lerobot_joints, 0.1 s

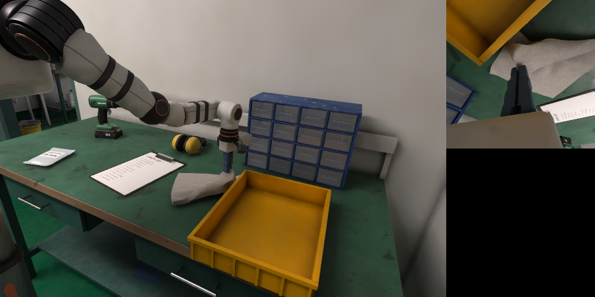R joints 40 17 45 13 -86 -82, 489 -361 900, -1 0 -100, -94 34 1, 2. Torso joints 914. Camera -260 -701 1329, 83 40 -39, 45 -89 4
{"j1.pos": 39.6, "j2.pos": 16.9, "j3.pos": 44.7, "j4.pos": 12.7, "j5.pos": -86.2, "j6.pos": -82.3, "grip.pos": 2, "t1.pos": 914.1}

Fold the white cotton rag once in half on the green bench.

{"j1.pos": 45.0, "j2.pos": 16.4, "j3.pos": 33.5, "j4.pos": 11.4, "j5.pos": -79.8, "j6.pos": -84.1, "grip.pos": 0, "t1.pos": 914.1}
